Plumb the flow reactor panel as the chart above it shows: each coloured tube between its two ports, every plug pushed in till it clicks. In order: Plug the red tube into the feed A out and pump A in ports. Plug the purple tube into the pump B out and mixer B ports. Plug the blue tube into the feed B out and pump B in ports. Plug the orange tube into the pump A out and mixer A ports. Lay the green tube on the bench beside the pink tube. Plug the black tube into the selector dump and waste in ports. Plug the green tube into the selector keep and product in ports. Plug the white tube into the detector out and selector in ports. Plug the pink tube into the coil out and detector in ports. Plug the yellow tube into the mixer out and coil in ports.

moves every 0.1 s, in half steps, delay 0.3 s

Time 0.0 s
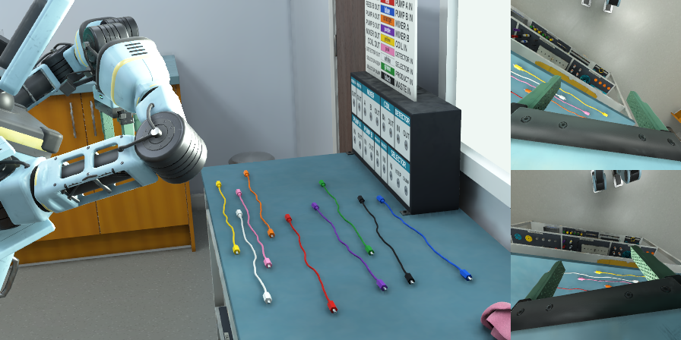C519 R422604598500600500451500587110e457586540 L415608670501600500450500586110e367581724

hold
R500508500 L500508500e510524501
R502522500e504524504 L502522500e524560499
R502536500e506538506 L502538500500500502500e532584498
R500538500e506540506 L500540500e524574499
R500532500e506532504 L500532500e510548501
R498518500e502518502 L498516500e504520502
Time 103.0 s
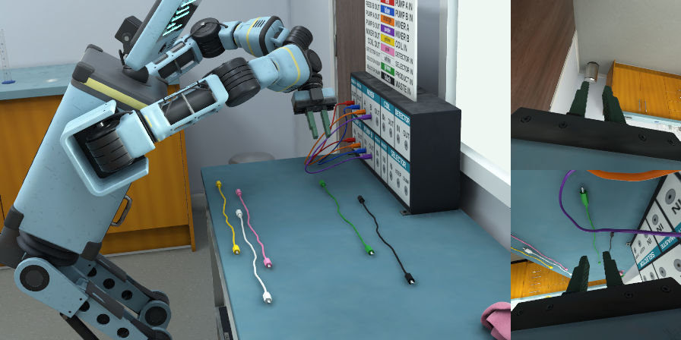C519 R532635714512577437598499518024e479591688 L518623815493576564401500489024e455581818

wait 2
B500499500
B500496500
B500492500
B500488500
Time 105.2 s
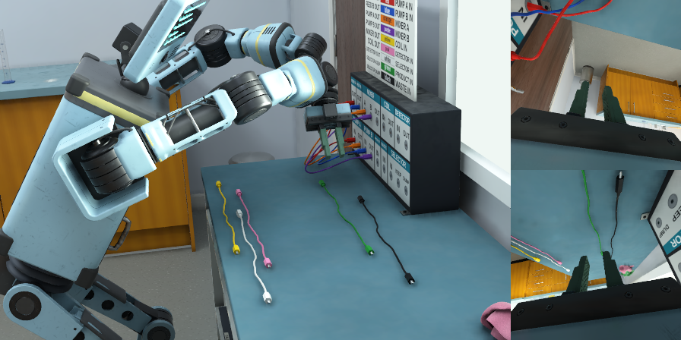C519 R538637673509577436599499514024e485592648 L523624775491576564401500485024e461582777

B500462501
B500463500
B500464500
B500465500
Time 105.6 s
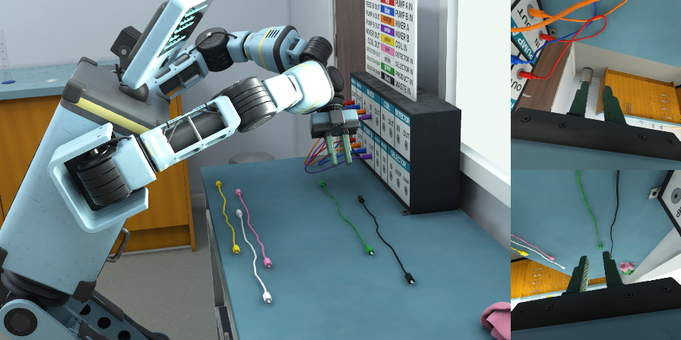C519 R540637656509577436599499514024e488592631 L525624758491576564401500485024e464582760

B500466500
B500468500
B500470500
B500473500
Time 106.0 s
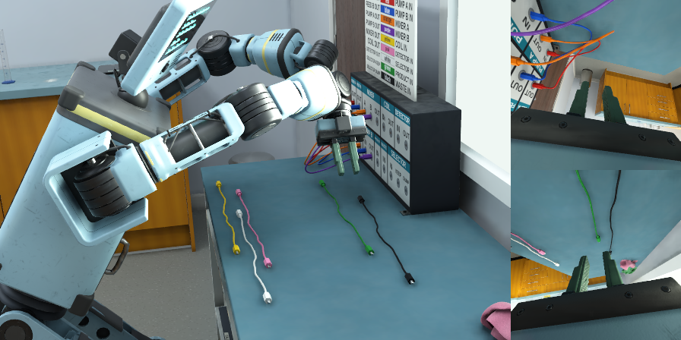C519 R542637640509577436599499514024e490592615 L528624742490576564401500485024e466582744

B501475501
B501477501
B500480500
B500483500
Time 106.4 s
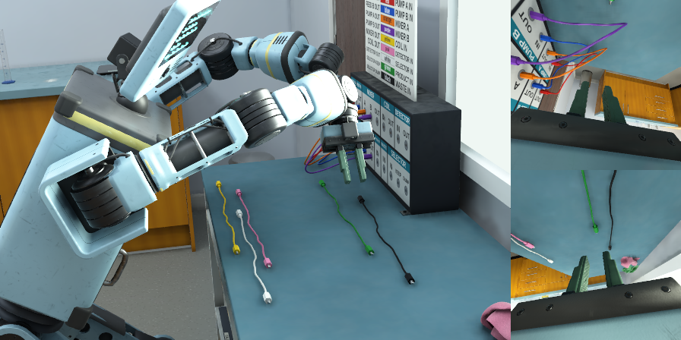C519 R544637626509577437599499514024e492592601 L530623729491576564401500485024e468582731

B500486500
L500500502 B500489500
B500492500
B500495500
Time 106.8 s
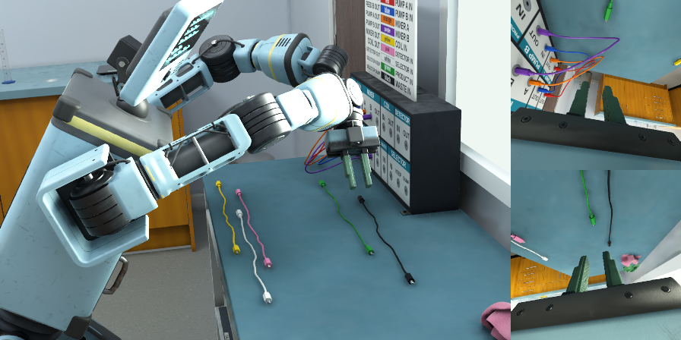C519 R546637618509577437599499514024e494592593 L531623720490576564401500485024e469582722

hold
hold
R500502502 L500504502
R500510498 L500518498
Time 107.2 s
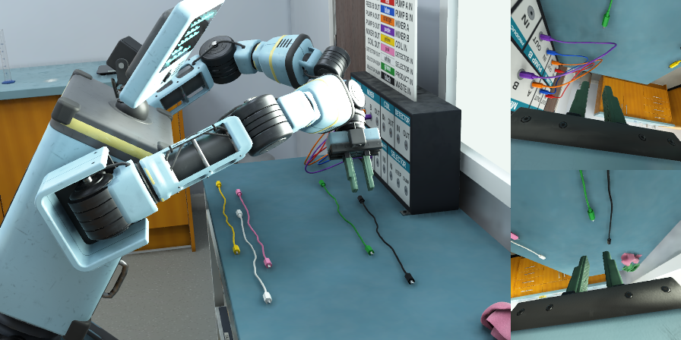C519 R546637614509577437599499514024e494592589 L531623716490576564401500485024e470582718

R500520496 L500536496
R500538494 L502566494
R500554492 L502590494
R500556492 L502598494
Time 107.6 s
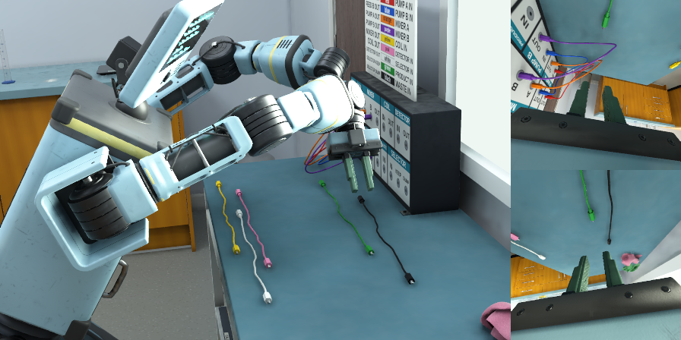C519 R546637614509577436599499514024e494592589 L531625716490576564401500485024e470582719

R500550492500502500500 L502590494
R500536494 L500568494
R500522496 L500542496498500500500
R500510498 L500518498
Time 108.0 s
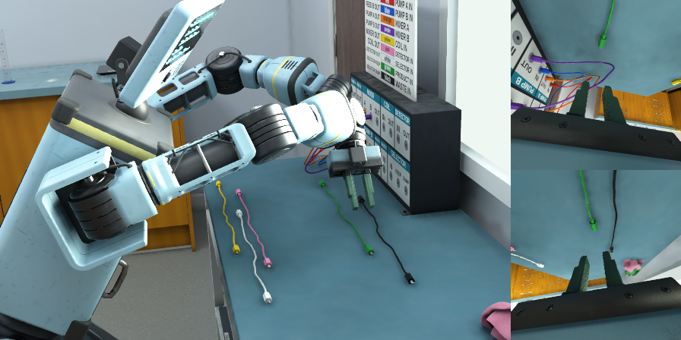C519 R546648612509577436599500514024e496596586 L532643715490576564401500485024e473590720

hold
L500500500
hold
R500502500 L500502500
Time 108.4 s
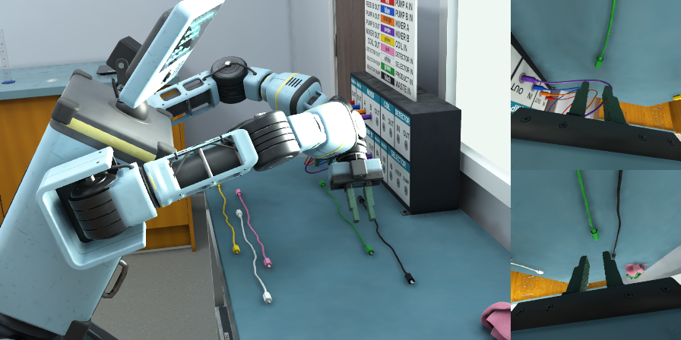C519 R546653611509576436599499513024e497599585 L532653714490577564401500485024e475595720

R502514494 L500514504
R503528486500500502500 L497530510500502500500
R505544480 L497546516
R507552478 L497554518
R507546484 L497548514
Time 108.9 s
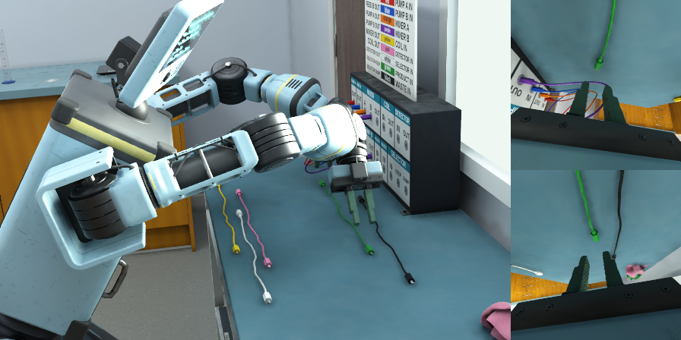C519 R547656610509577436599500513024e498600585 L532655715490577563401500485024e475596720

R502534492 L500534506500502500500
R500522498 L500524500
R500516500 L500516500500500500500
R500508500
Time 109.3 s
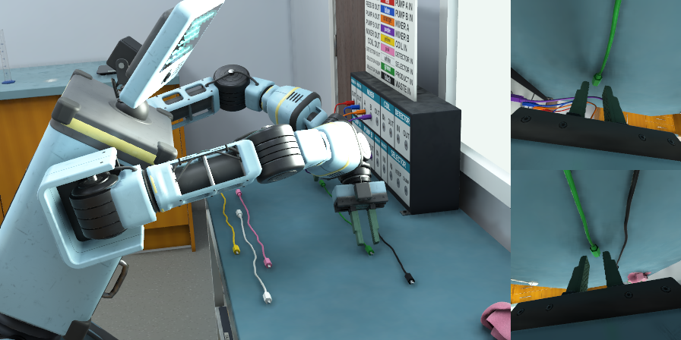C519 R548666607508576436599500513024e500605582 L532666718491577564401500486024e475601723

L500502500
hold
R500502500500500500476 L500500500500500500476
hold
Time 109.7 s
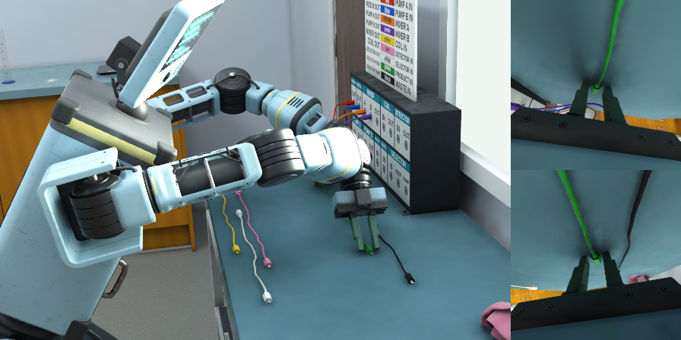C519 R548668606508576436599500513024e500607582 L531669718491577564401500486024e475603723

hold
hold
hold
hold
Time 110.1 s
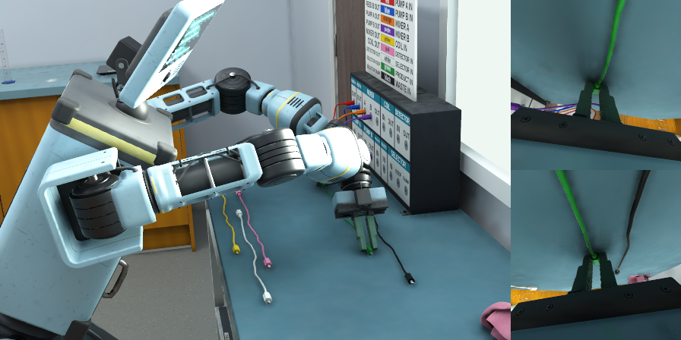C519 R548668606508576436599500513013e500607582 L532669718491577564401500486013e475603723

R498488500 L500486498
R498470500 L500470498e496478498
R502440502 L500442498e492464498
R498420502 L498420496
R484420497 L484422495
R466436494e487438477 L466438494
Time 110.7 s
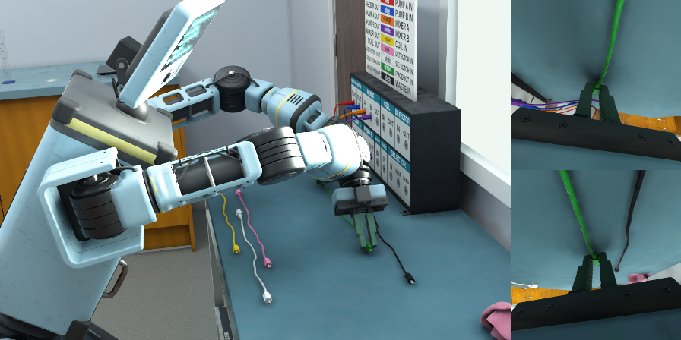C519 R548665606508576436599500513013e500605582 L532666718491577564401500486013e475601723

R438468491e488438469 L440468491
R415492485500500502500e490448455 L417492488
R405506483e492462454 L405506485
R403508483 L403510483
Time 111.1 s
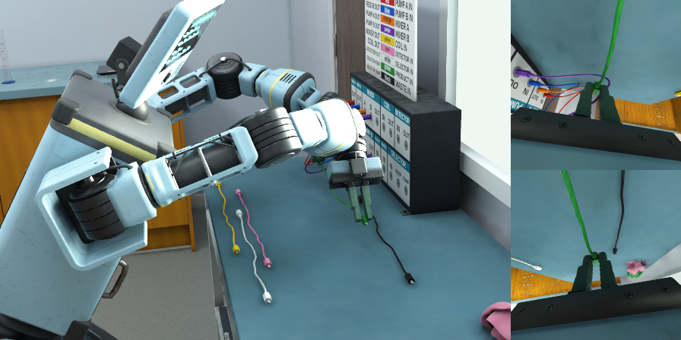C519 R544650606508577436599500513013e498594579 L528650717491577564401500486013e471592725

R409516485500500500500 L409516485
R421524488 L423526488
R446544493502500502500 L450548491500500502500e497512510
R472564497 L474564497
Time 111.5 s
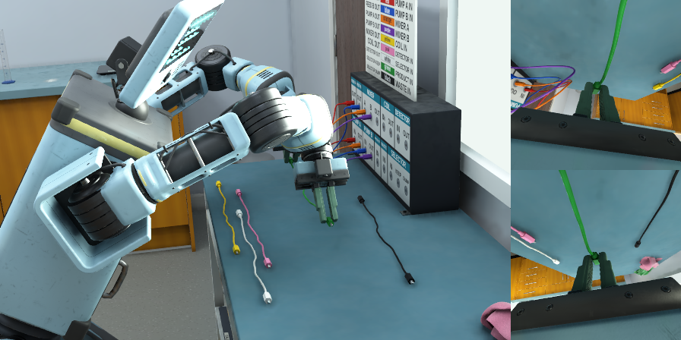C519 R524650603508577436599500513013e496584570 L508650713492577564401501487013e463589734

R490566499 L492564498
R498554502 L498554500
R500538502 L500536500
R498524500e501508510 L500522500
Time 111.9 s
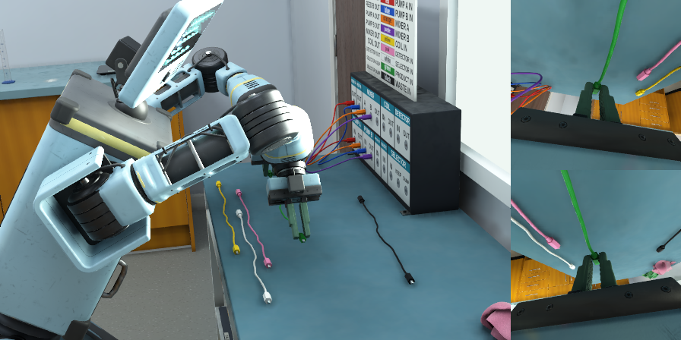C519 R511659601508577436599501514013e497586567 L496659712491576564401500487013e462592737

R500510500
hold
hold
hold
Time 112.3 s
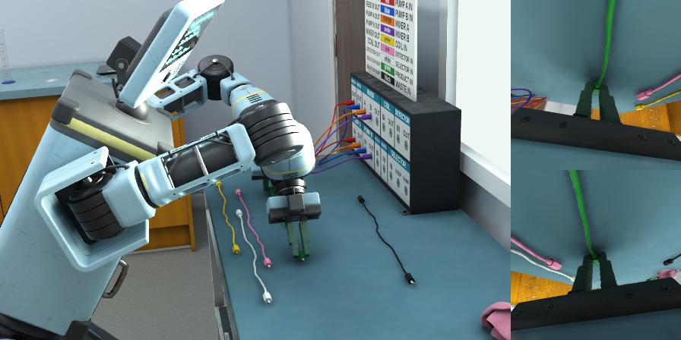C519 R511668601508577436599501514013e499591569 L496668711491576564401500486013e464597737

R500500500500500500514 L500500500500500500515
R500500500500500500511 L500500500500500500511
hold
hold
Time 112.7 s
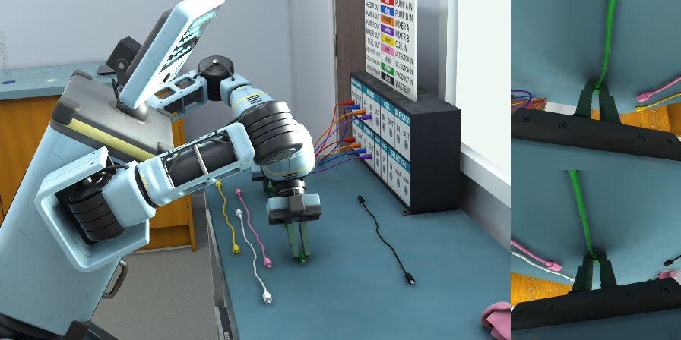C519 R511668601508577437599501514013e499591569 L496668711491577564401500487013e464597737

hold
hold
R500488500 L500486500
R500474498 L502470498
R506456496 L510452495
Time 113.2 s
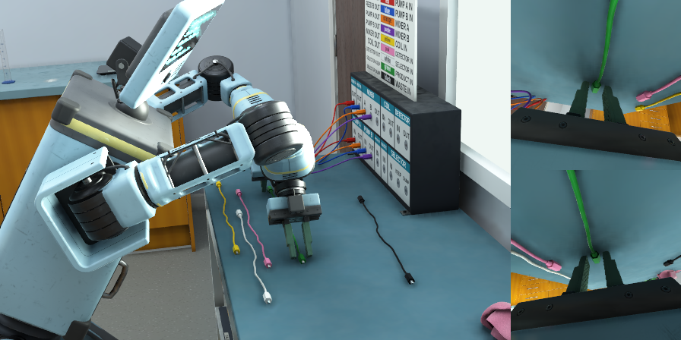C519 R511668601508577437599501514024e499591569 L496668711491577564401500487024e464597737

R517446491 L525446487500502500500
R541458480500502500500 L552460469500504500500e522468455
R566476467498504500500 L578480456500506500500e540470428
R582490458 L593490449500508500500e546486420
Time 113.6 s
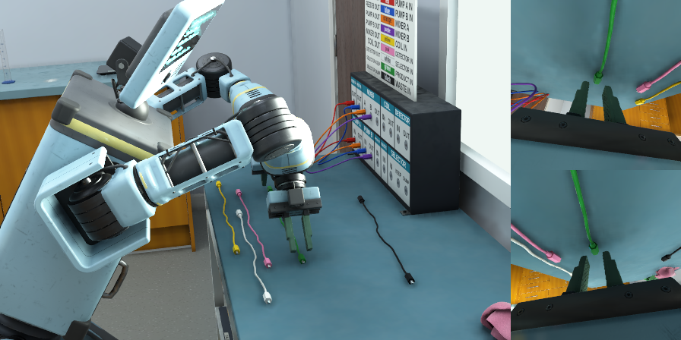C519 R512663600508577437599501514024e498588567 L497662711491577564401500487024e463594737

R586494456498502500500 L595494447500508500500e546506422
R586494456500504498500 L595496447500508500500e544516420
R586496458 L593496447500508498500
R586496456498502500500 L595494445500508498500
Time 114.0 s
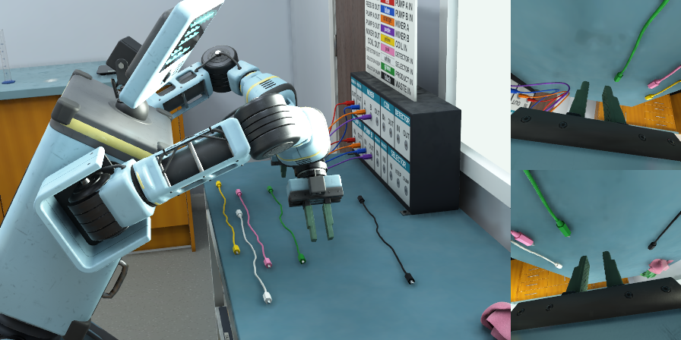C519 R524656594507577436599501512024e497586563 L512656702494577564400500491024e470589724

R586496456498502500500 L593494447500510500500
R576496462500502498500 L585496452500510498500
R566496467 L576496458500508498500
R553496475498500498500 L562498465
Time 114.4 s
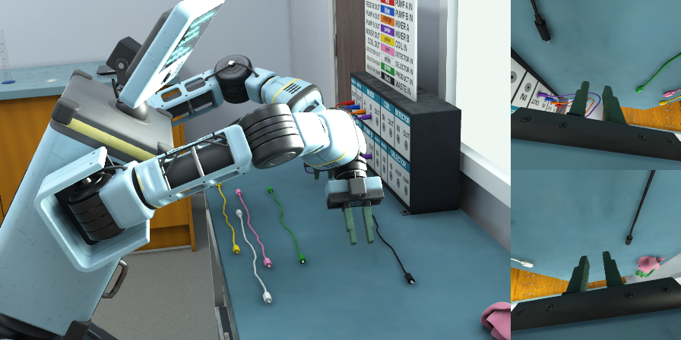C519 R544655584505577436600501509024e499590560 L533654690497577564400500496024e480593705

R537498484 L545498476500504498500
R520500491500500500500 L527500487
hold
L502500500
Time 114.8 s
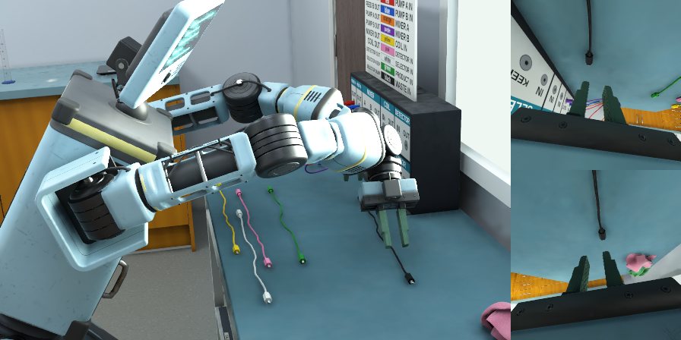C519 R559654577505577436600500508024e500595563 L550653681500577564400499501024e484602685

hold
L500500500500502500505
R502508496 L500510504
R502522492 L501524512
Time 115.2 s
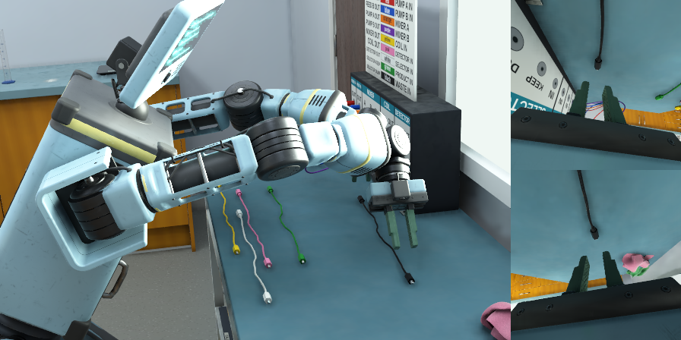C519 R561654576505577436600500508024e501597564 L553653679501577564400500502024e485604680

R505540486 L501540520502498500497
R507552480500502498500 L503552524
R505550484 L501552520
R500540492500500500500 L499542510
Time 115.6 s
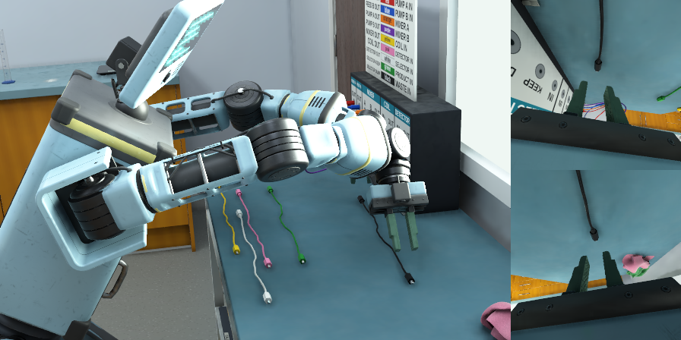C519 R561656575505577436600500508024e501598563 L553656680502577564400500503029e485605681

R500526498 L500528504
R500518500 L500520502
R500510500
R500504500 L500504500
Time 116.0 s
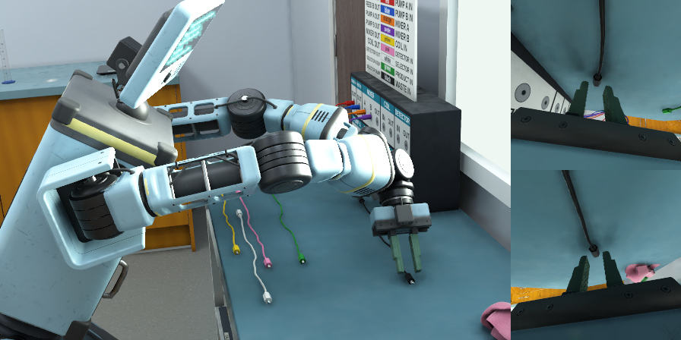C519 R562666572505576436600500507024e502603562 L553666684501576565400500502026e485610684

R500502500500500500476 L500500500500500500474
hold
hold
hold
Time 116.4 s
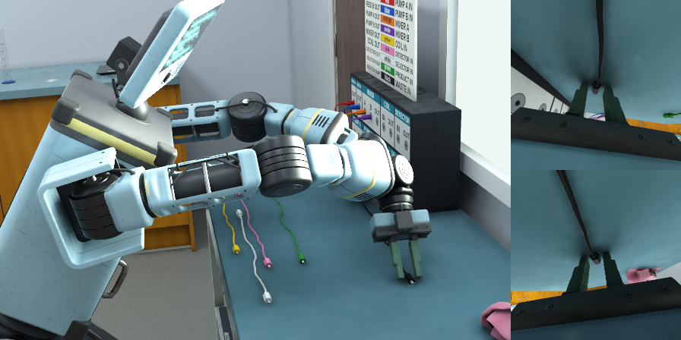C519 R562668572505576436600499507024e503605562 L553669685501576565400500502026e486612684

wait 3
R500500500
R500490502 L500492498
R500476504500498500500 L500482496
R500456508500490500500 L498468494500504500500
R499442510500480500500 L494458494500510500500
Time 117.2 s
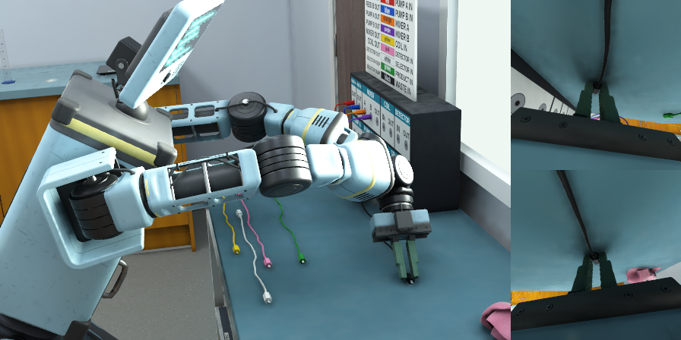C519 R562668572505576436600500507013e503605562 L553669685501576565400500502013e486612684

R501436512500472500500e485442483 L490452491500520500500
R499438516500468500500 L489452487500528500500
R497442526500466500500 L487454487498530500500
R496448532500464502500 L487456489498530502500
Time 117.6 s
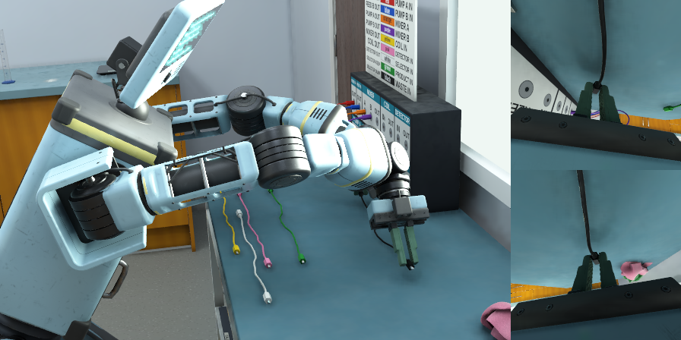C519 R562660573510576436599500515013e501598560 L553662684504576565400500506013e485607686

R494452540500464502500 L486454493500530502500
R491456548500464500500 L488454497500530500500
R487458551500464500500 L490452501500530500500e474452539
R487460553500464500500e489480489 L490452505500530502500
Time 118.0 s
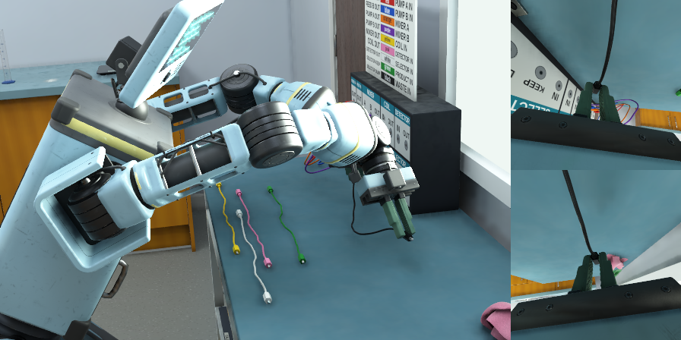C519 R562647578526576441592500540013e498587557 L550652681518576562404500528013e482595695

R489460554502464500500e495492488 L489452509500530502500
R489462552502464502500 L491454512498530500500
R487462553500464500500 L491454514498530500500
R487462555500464500500 L491452514500530500500
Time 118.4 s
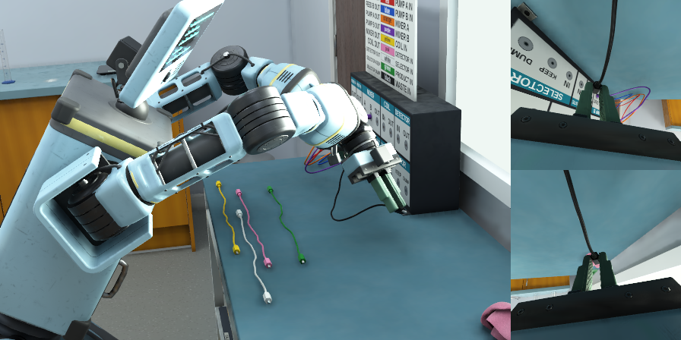C519 R559637590542576451577500564013e495581555 L547641681532576556413500550013e477585703

R487462555500464500500 L491454514500530502500
R487462553500464500500 L491454512500530502500e472490547
R487462553500466500500 L491456510500528500500e475502549
R487466549500470502500e498496500 L493462510498524500500e478504543
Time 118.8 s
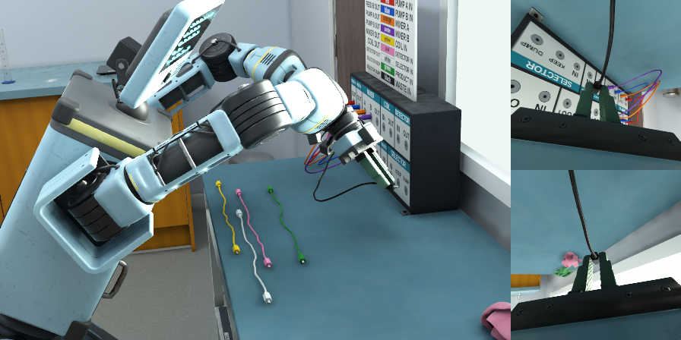C519 R556629602553577464556500583013e493577554 L545631684545576547428500569013e470579714

R490476536500478502500e504508496 L496474508500518500500e484504529
R495486520502486500500e506510494 L498484504500510500500e491506518
R500494508 L500494500500504500500e498506508
R500498502500498500500 L500496500
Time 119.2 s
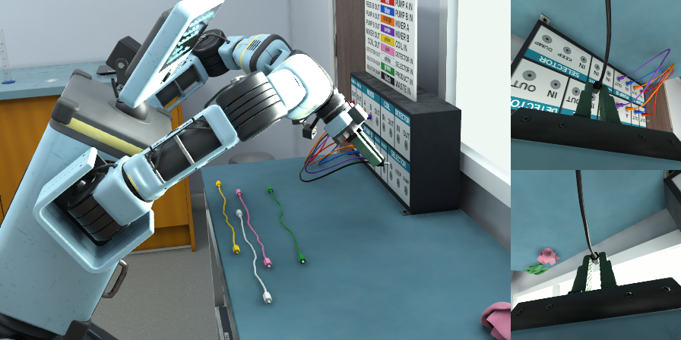C519 R553621613561577479532500595013e491575555 L543621686553577536444500583013e464578724

hold
hold
hold
B500502500
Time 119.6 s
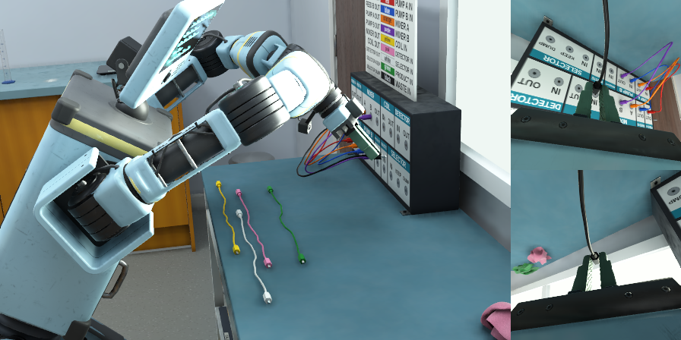C519 R553619616562577484526500597013e492576554 L543619686555577533448500586013e463579727

B500508500
B500515500
B500522500
B500528500
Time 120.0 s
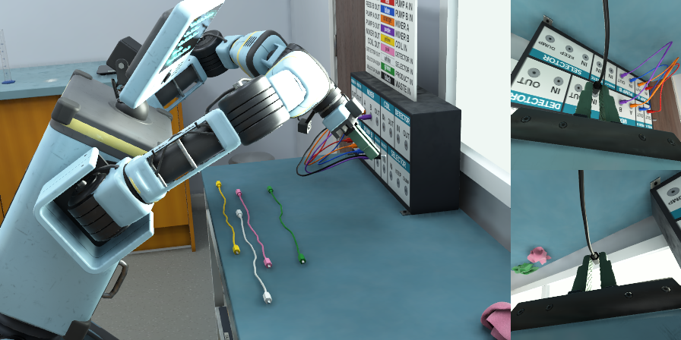C519 R553619616562577484526500597013e492576554 L543619687555577533448500586013e463579727

B500531500
R500500502 B500532500
B500532500
B500530499
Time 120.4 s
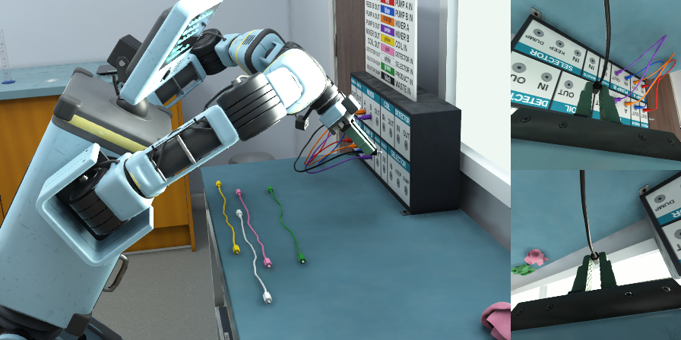C519 R551619625562577484526500597013e491576563 L542619696555577533448500585013e461579736

B500526499
B500521500
L500500496 B500515500
B500507500
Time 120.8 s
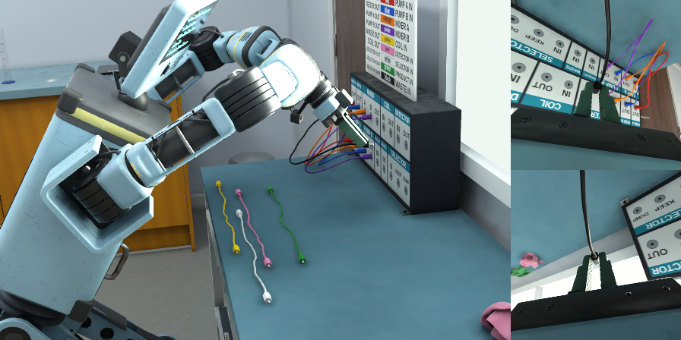C519 R549619639562577483526500597013e489576577 L540619710555577533448500586013e460579750

hold
hold
hold
hold
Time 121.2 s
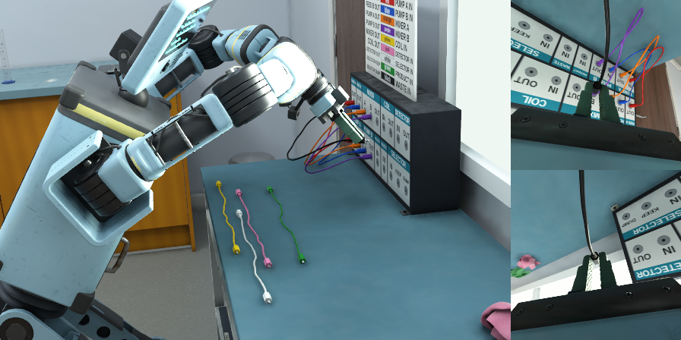C519 R548619646562577483526500596013e488576584 L539619717555577533448500586013e459579757

hold
R504510504500496500500 L502510494500506500500
R509524511500492500500 L507522486500514500500
R519542521500486500500 L511538477500524500500
